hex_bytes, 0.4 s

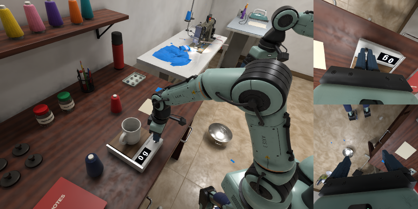R 428 335 574, 0 100 0, -97 0 -24, 94. L 56 586 420, 0 100 0, -36 0 -93, 9. Camera 662, 6 68 73, 100 -9 0

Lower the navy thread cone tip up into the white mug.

8008008008008008000008278146307F77AA7E1471
